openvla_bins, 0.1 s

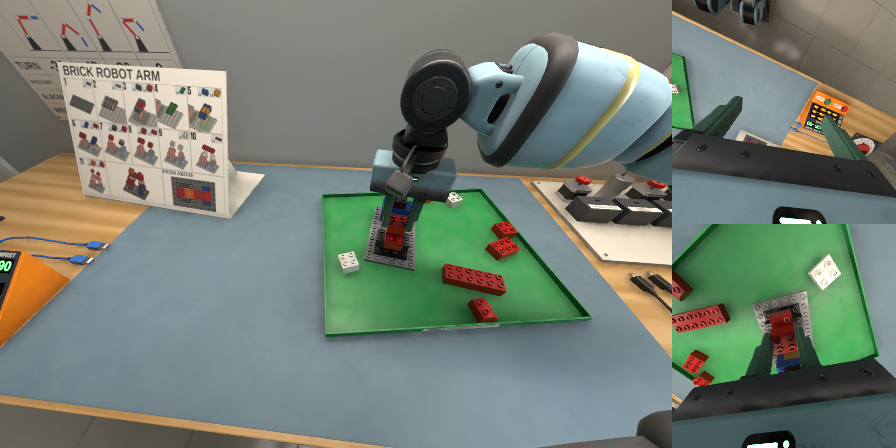R 111 -4 401, 0 70 71, -97 -18 18, 30. L -364 -8 74, 0 70 71, -100 7 -6, 110. Base. Head -5 45. Camera 366, 0 -70 -71

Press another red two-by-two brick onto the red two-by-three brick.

128 128 129 128 128 128 3 128 128 128 128 128 128 255 128 128 128 128 128
